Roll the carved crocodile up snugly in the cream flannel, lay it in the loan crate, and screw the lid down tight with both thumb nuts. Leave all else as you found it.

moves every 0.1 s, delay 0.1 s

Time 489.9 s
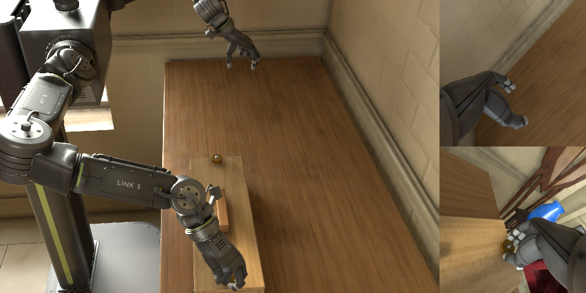C538 R502695393499600500573501432020t511523604i520557605m505554604r491536547l482535543e413625408 L515675573500600500400500504060t512497604i520425606m506424605r492466555l482467550e458623643

R500498502500507500500
R500498502500508499500
R500499502500508499500t511519494i498490497m500496498
R500499502500508500500
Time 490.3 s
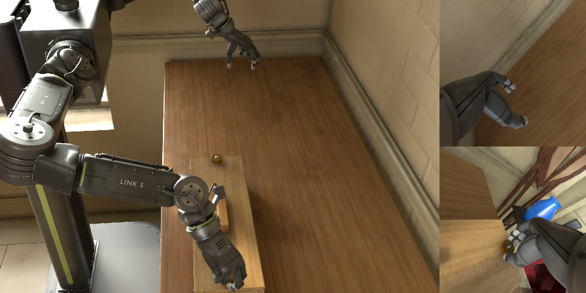C538 R502695393499600500568501427020t510523604i520557605m505554604r491536547l482535543e414626408 L515675573500600500400500504060t512497604i520425606m506424605r492466555l482467550e458623643

R500498502500507500500
R500498501500506500500
Rt512519493m500495498
R500498501500504500500
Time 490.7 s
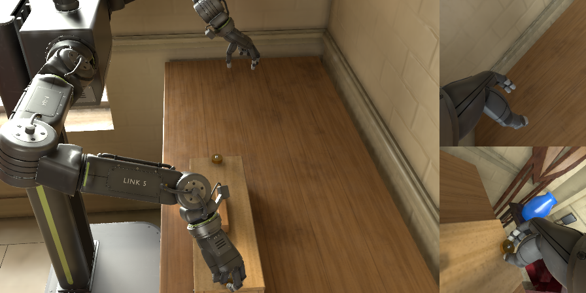C538 R502695393499600500563501422020t510523604i520557605m505554604r491536547l482535543e415626408 L515675573500600500400500504060t512497604i520425606m506424605r492466555l482467550e458623643

hold
R500499501500503500500t512520492i498489496m500494498
R500499501500503500500t512521492i498488496
R500498502500503500500
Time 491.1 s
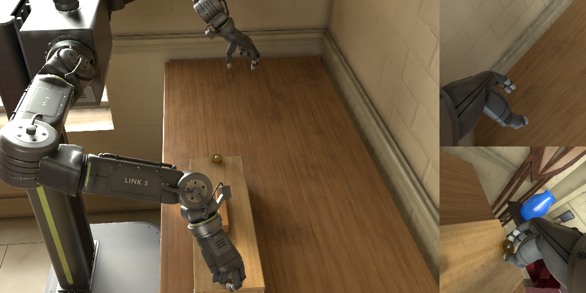C538 R502695393499600500561501421019t510523604i520556605m505554604r491536547l482535543e415627408 L515675573500600500400500504060t512497604i520425606m506424605r492466555l482467550e458623643

R500498502500503500500t513522492
R500498502500503500500m500494498
R500498502500503500500
R500498502500503500500
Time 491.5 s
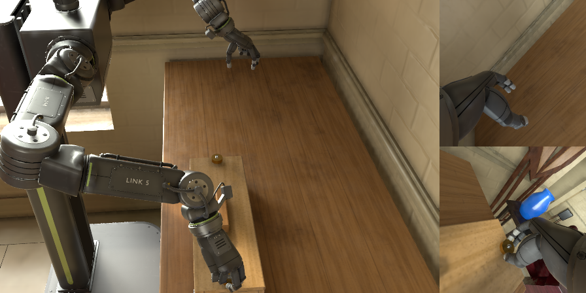C538 R502695393499600500559501419019t511523604i520556605m505554604r491536547l482535543e416627408 L515675573500600500400500504060t512497604i520425606m506424605r492466555l482467550e458623643

R500498502500503499500
R500498502500503499500
R500498502500503499500
R500498502500503500500
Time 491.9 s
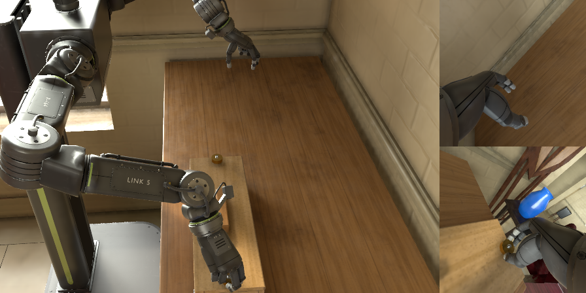C538 R502695393499600500557500418019t510523604i520556605m505554604r491536547l482535543e416627408 L515675573500600500400500504060t512497604i520425606m506424605r492466555l482467550e458623643

R500498502500503500500
R500498502500503500500
R500498502500503500500
R500499502500503500500
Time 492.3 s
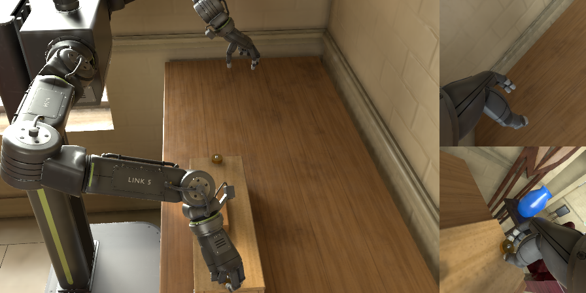C538 R502695393499600500555500416019t510523604i520557605m505554604r491536547l482535543e416627408 L515675573500600500400500504060t512497604i520425606m506424605r492466555l482467550e458623643

R500499502500503500500
R500499502500503500500
R500499502501503500500t513521493
R500499502501503500500
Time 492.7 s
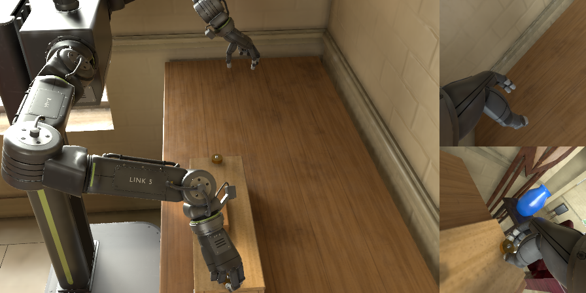C538 R502695393499600500553500415019t510523604i520557605m505554604r491536547l482535543e417628408 L515675573500600500400500504060t512497604i520425606m506424605r492466555l482467550e458623643

R500499502501503500500
R500499502500503500500
R500499502500503500500t513520493m499494498
R500499502500503500500
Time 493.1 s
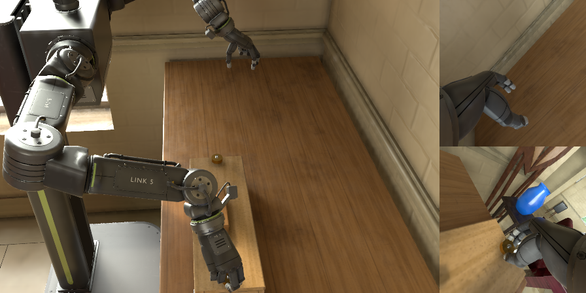C538 R502695393499600501551501414019t510523604i520556605m505554604r491536547l482535543e417628408 L515675573500600500400500504060t512497604i520425606m506424605r492466555l482467550e458623643

R500499501500503500500t513519493i497489497m499495498
R500498501500504500500m500495498
hold
R500498501500505499500
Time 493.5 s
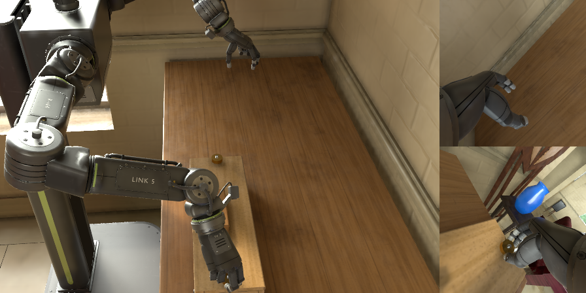C538 R502695393499600500548501412020t510523604i520557605m505554604r491536547l482535543e418629408 L515675573500600500400500504060t512497604i520425606m506424605r492466555l482467550e458623643

R500498502500506499500
hold
hold
hold
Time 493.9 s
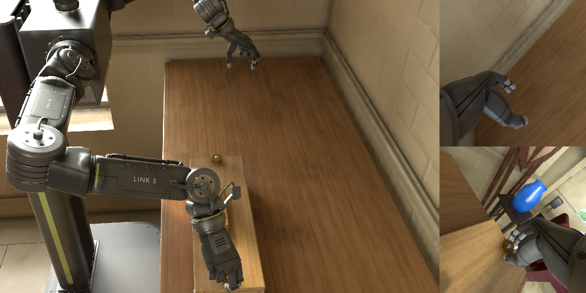C538 R502695393500600500544501410020t510523604i519557605m505554604r491536547l482535543e418629408 L515675573500600500400500504060t512497604i520425606m506424605r492466555l482467550e458623643

hold
R499499501500500500500
hold
hold
hold
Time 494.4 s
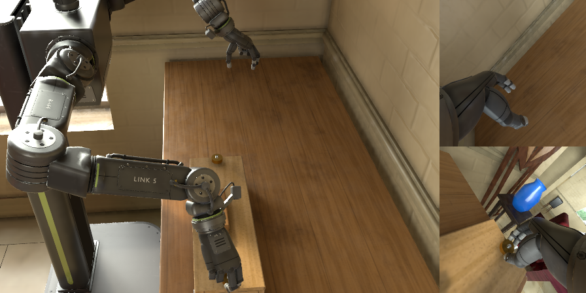C538 R502695393500600500545501410020t510523604i520557605m505554604r491536547l482535543e418629408 L515675573500600500400500504060t512497604i520425606m506424605r492466555l482467550e458623643

R499499501500500500500
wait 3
R500499501t509514496i498491498m500496499
R501499502t503504499i499497499m500499499
Rt500499500i500501500m500501500
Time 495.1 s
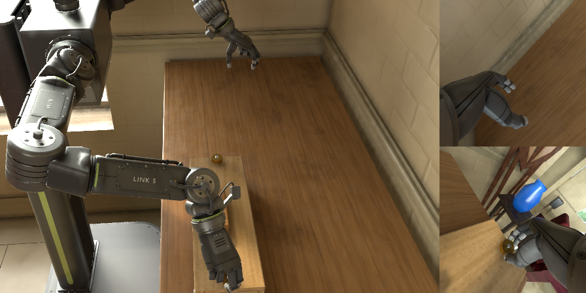C538 R502695393500600500545501411020t509523604i520557605m505554604r491536547l482535543e418629408 L515675573500600500400500504060t512497604i520425606m506424605r492466555l482467550e458623643

R500499502500500500500t501499500i500502500m500501500
R500499501500497500500t502498500i500502500m500502500
R500499501500493500500t502498500i500503500m500503500
R499499501500489500500t502493500i500506500m500507500r500500501l500500501
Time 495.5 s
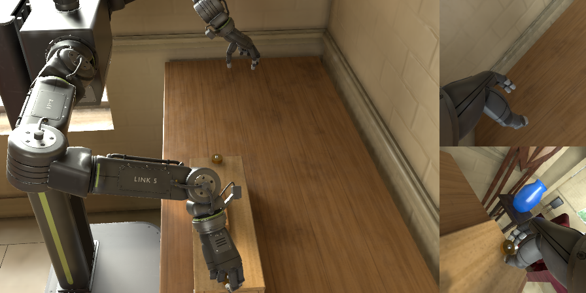C538 R502695393499600501546501411025t509520604i520559605m505557604r491536547l482535543e418629408 L515675573500600500400500504060t512497604i520425606m506424605r492466555l482467550e458623643

R499498501500486500500t503490500i500507500m500509501r500499504l500499503
R499498501500483500500t503492501i500505500r500499503
R499498502500482500500t502497501r500498505l501498504
R499499502500480500500r500500503l500500503
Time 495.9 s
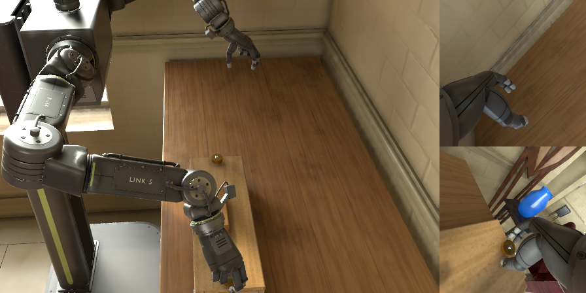C538 R502695393499600500560501420042t512511604i520566605m505565605r492535550l482534545e415627408 L515675573500600500400500504060t512497604i520425606m506424605r492466555l482467550e458623643

R500499502500480499500t500501500r500500503
R500499501500480499500r500500502l500500501
R500499501500480499500l500500501
R500499501500481500500r500500501
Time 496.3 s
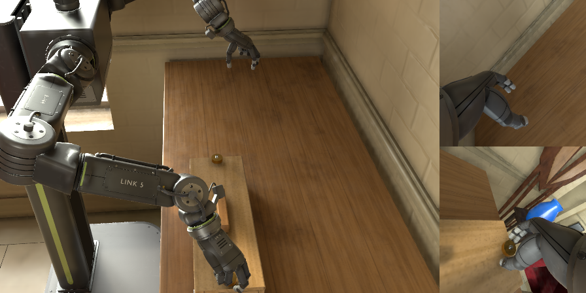C538 R503695394499600500578501437041t512512605i520567605m505566605r492534554l482534548e413624408 L515675573500600500400500504060t512497604i520425606m506424605r492466555l482467550e458623643

R500499501500483500500r500500501l500500501
R500498501500485500500
R500498501500487500500
hold
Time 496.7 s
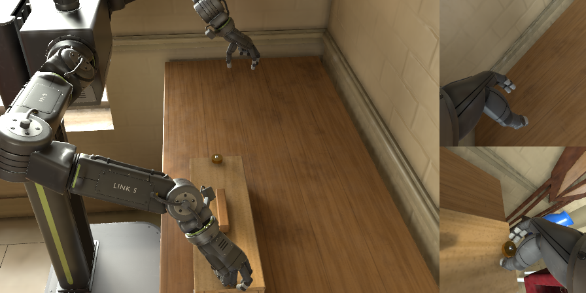C538 R503695394499600500588501452041t512512605i520567605m505566605r492534555l481534549e412623408 L515675573500600500400500504060t512497604i520425606m506424605r492466555l482467550e458623643

hold
R499499501500498499500
hold
hold
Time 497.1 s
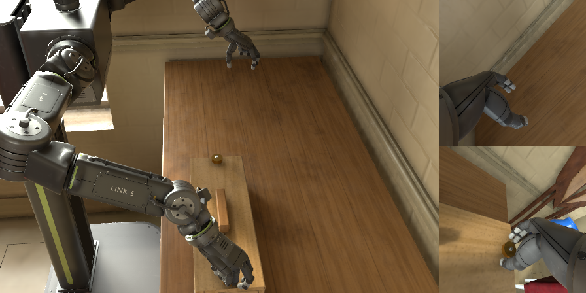C538 R503695394499600500590501456041t512512605i520567605m505566605r492534555l481534549e412623408 L515675573500600500400500504060t512497604i520425606m506424605r492466555l482467550e458623643

R499499501500500500500
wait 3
R499498500t500506500i500495500m501495500l501499501
R498498500t500511500i500489500m501489500
Rt500512500i500488500m500488500
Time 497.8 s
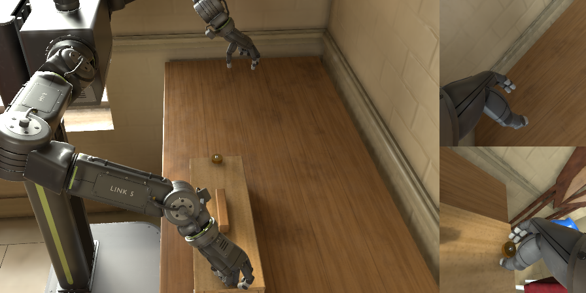C538 R503695393499600500590501456032t512517605i520562605m506561605r492534555l482533550e412623408 L515675573500600500400500504060t512497604i520425606m506424605r492466555l482467550e458623643

R498498501t500503500i500499500m500499500
Rt501509498i500498499m500498499r500500499l500500499
Rt502518494i499494497m500494496r500500497l500500498
Rt502524491i499490497m499490496l501500498
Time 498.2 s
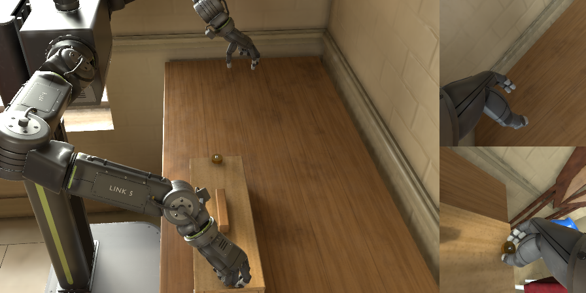C538 R503695394499600500590501456023t513521604i520557605m506557605r492534554l482533549e412623408 L515675573500600500400500504060t512497604i520425606m506424605r492466555l482467550e458623643

Rl501500498
Rt502524491i499490497m499489496r500500498l501501498
Rt502523492r500500498
Rr500500498l500500498
Rm500489496r500500498l500500498
R499498500500501500500
R499498500500502500500t502524491r500500498l500500498
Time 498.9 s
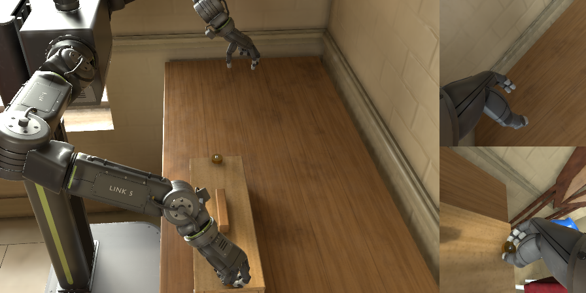C538 R503695394499600500590501456021t513522604i520555604m505556604r492534550l482533545e412623408 L515675573500600500400500504060t512497604i520425606m506424605r492466555l482467550e458623643

R499498500500504500500
R499499500500505500500
R499499500500506499500
R499499501499506499500r500501499l500501499
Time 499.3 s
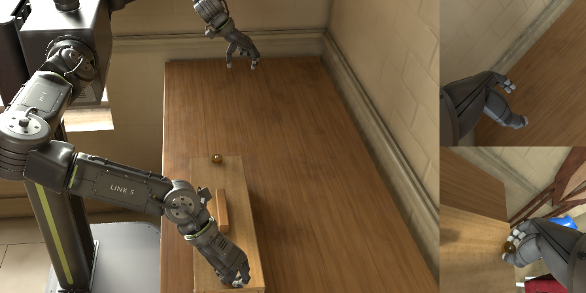C538 R503695394499600501588501452021t513522604i520555604m505556604r492534548l482533544e412623408 L515675573500600500400500504060t512497604i520425606m506424605r492466555l482467550e458623643

R499498501499507500500
R500498501500507500500
R500498500500507500500
R499498500500506500500i498491498r499501499l500501500
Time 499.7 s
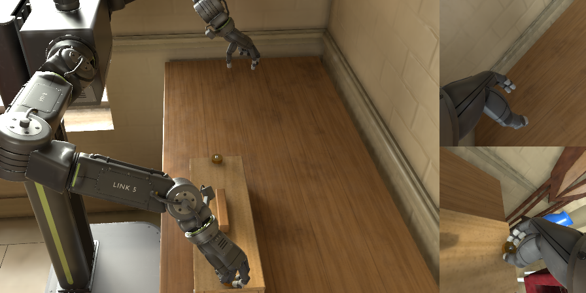C538 R503695394499600500584501446021t511522604i520555604m505557605r492535547l482534543e412623408 L515675573500600500400500504060t512497604i520425606m506424605r492466555l482467550e458623643

R499498500500506500500
R499499500500507500500
R499499500500507500500
R499499500500507500500t507524491m499488495
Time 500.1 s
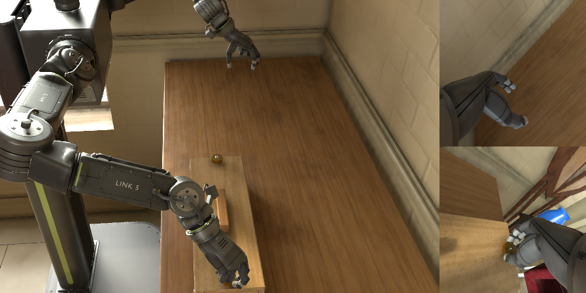C538 R503695394500600500580501439021t509522604i520555605m505557605r491536547l482535543e413624408 L515675573500600500400500504060t512497604i520425606m506424605r492466555l482467550e458623643

R499499500500507500500
R499499499500507500500
R498499499500507500500
R498499499500507500500t509524491
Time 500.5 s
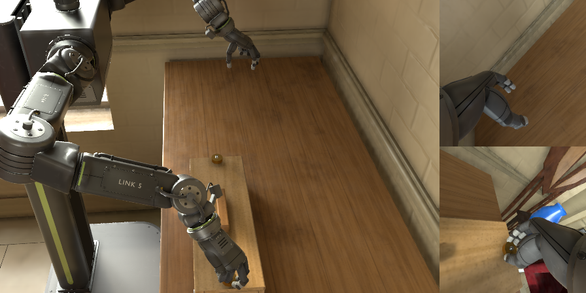C538 R503695394500600501575501434021t509522604i520554605m505557605r491536547l482535543e414624408 L515675573500600500400500504060t512497604i520425606m506424605r492466555l482467550e458623643

R498498500500506500500
R498498500500505500500
Rt511524491m500487495
R498498500499503500500
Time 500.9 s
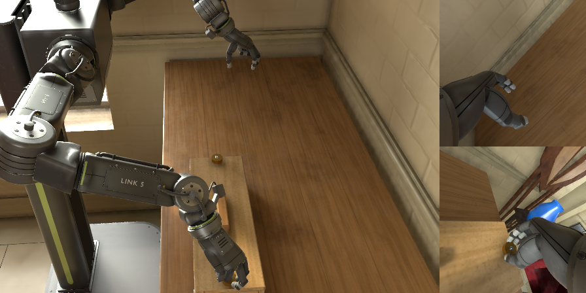C538 R503695394500600501572501431021t508522604i520554605m506558605r491536547l482535543e414625408 L515675573500600500400500504060t512497604i520425606m506424605r492466555l482467550e458623643

R498498500499503500500
R498498500500503500500
R498499500500504500500t512524491i498491497m498486495
hold
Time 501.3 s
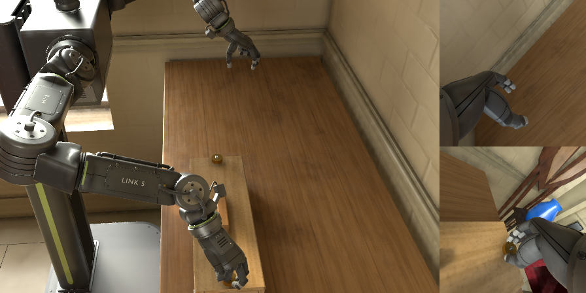C538 R503695394500600500571500430021t509523604i520554605m506558605r491536547l482535543e414625408 L515675573500600500400500504060t512497604i520425606m506424605r492466555l482467550e458623643

R498499499500503500500t513524491
R498499499500503501500
R498499499500503501500
R498499499500504500500t513525491m499486494
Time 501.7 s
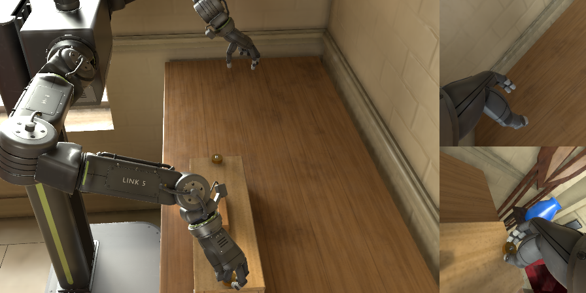C538 R503695394500600500569501428021t510522604i520554605m505558605r491536547l482535543e415625408 L515675573500600500400500504060t512497604i520425606m506424605r492466555l482467550e458623643

hold
R498499500500504500500
hold
R499499500500503500500
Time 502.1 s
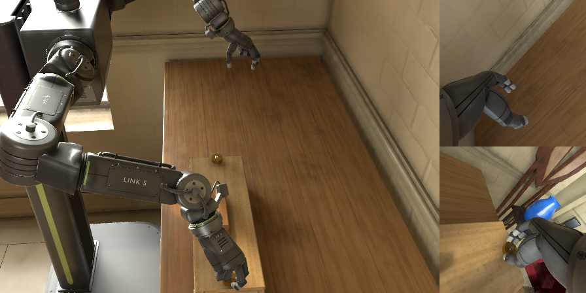C538 R503695394500600501568501426021t511522604i520554605m505558605r491536547l482535543e415626408 L515675573500600500400500504060t512497604i520425606m506424605r492466555l482467550e458623643

R498499500500503500500t513525491
R498499500500504500500
hold
R498500500500503500500
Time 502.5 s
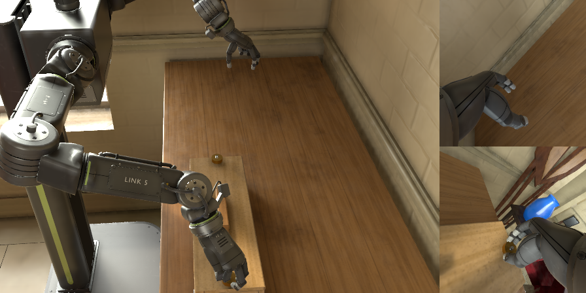C538 R503695394500600501566501425021t511522604i520554605m505558605r491536547l482535543e415626408 L515675573500600500400500504060t512497604i520425606m506424605r492466555l482467550e458623643

R499499501500499500500
hold
Rt513525490i498490497
hold
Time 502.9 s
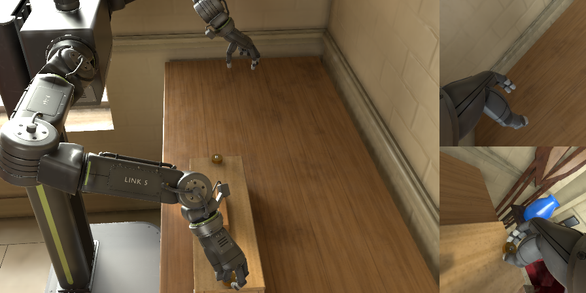C538 R503695394500600501567501426021t512522604i520554605m505558605r491536547l482535543e415626408 L515675573500600500400500504060t512497604i520425606m506424605r492466555l482467550e458623643

hold
Rt507513497i498495499m499492498
Rt499500500i499500500m500499500
Rt500499500i500501500m500501500
Rt500499500i500502500m500502500
R498499500t501499500i500502500m500502500
Rt501498500i500503500m500502500
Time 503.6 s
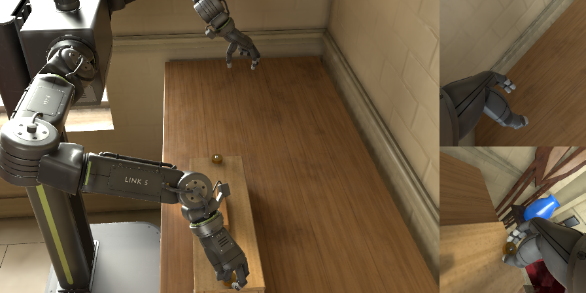C538 R503695394500600501567501425026t511520604i520556605m505560605r491536547l482535543e415626408 L515675573500600500400500504060t512497604i520425606m506424605r492466555l482467550e458623643

Rt501491500i500510500m500508500r500500502l500499503
Rt501487500i500517500m500513500r500499503
Rt501486500i500516500m500514500r500498506l501498505
Rm500508500r500500504l500500503
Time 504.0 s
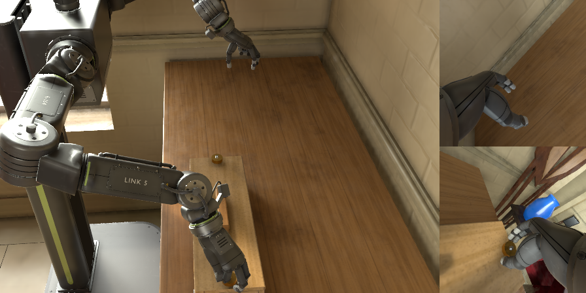C538 R503695394500600501566501425047t512510605i520570605m505570606r491535549l481534545e415626408 L515675573500600500400500504060t512497604i520425606m506424605r492466555l482467550e458623643

Rt500495500r500500502
Rr500500502l500500501
hold
Rl501500501
Rr500500502l501500501
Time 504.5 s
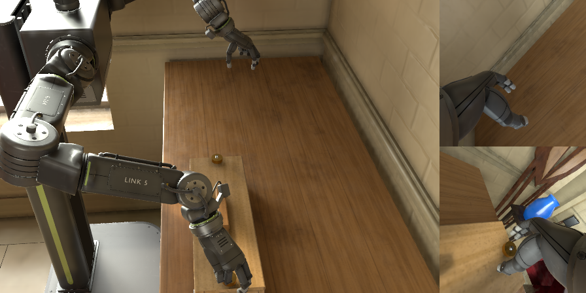C538 R503695394500600501566501425060t512503605i520576605m505576606r491534555l482533549e415626408 L515675573500600500400500504060t512497604i520425606m506424605r492466555l482467550e458623643

hold
R499494501
R499486500l500499501
R498476500
R497468500
R495462503
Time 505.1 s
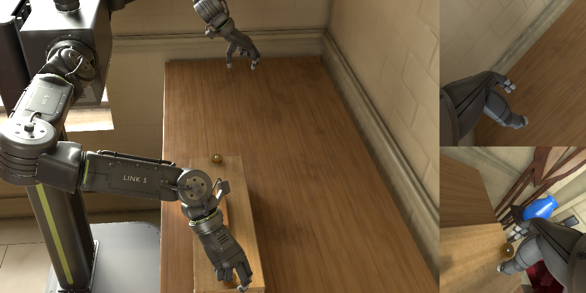C538 R503690394500600501566501425060t512503605i520576605m505576606r491534555l482533550e414624408 L515675573500600500400500504060t512497604i520425606m506424605r492466555l482467550e458623643

R492460509
R488459514
R484461519
R481464521
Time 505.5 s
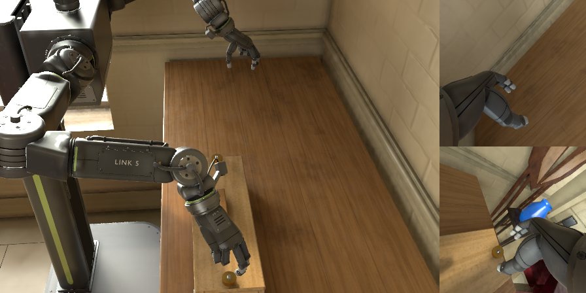C538 R501678396500600500566500425060t512503605i520576605m505576606r491534555l482532550e409620408 L515675573500600500400500504060t512497604i520425606m506424605r492466555l482467550e458623643

R479467522
R479472522
R480477521
R484484517
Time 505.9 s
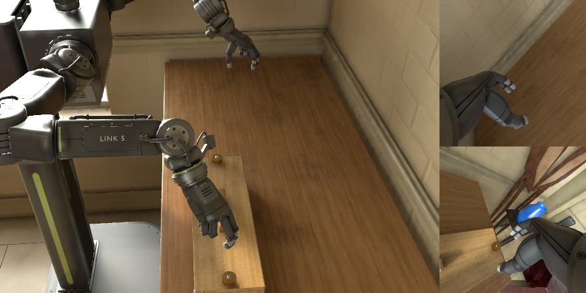C538 R494668403500600500566500425060t512503605i520576605m505576606r491534555l482532550e403615410 L515675573500600500400500504060t512497604i520425606m506424605r492466555l482467550e458623643

R490490511
hold
hold
hold
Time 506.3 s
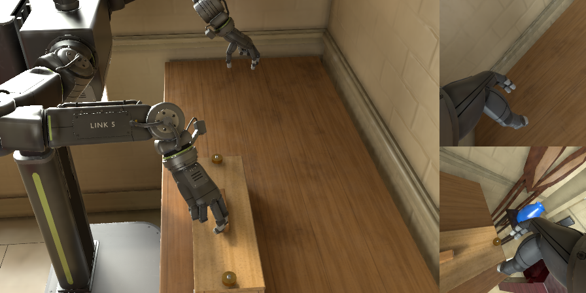C538 R491665406500600501566501425060t512503605i520576605m505576606r491534555l482532550e401614410 L515675573500600500400500504060t512497604i520425606m506424605r492466555l482467550e458623643

hold
hold
hold
hold
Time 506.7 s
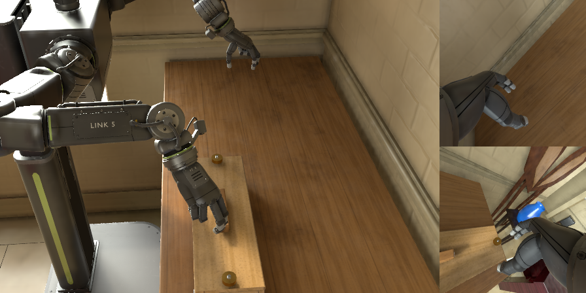C538 R491665406500600501566501425060t512503605i520576605m505576606r491534555l482532550e401614410 L515675573500600500400500504060t512497604i520425606m506424605r492466555l482467550e458623643

hold
hold
hold
hold
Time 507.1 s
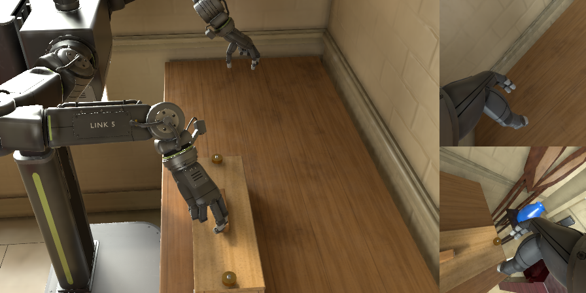C538 R491665406500600501566501425060t512503605i520576605m505576606r491534555l482532550e401614410 L515675573500600500400500504060t512497604i520425606m506424605r492466555l482467550e458623643

done
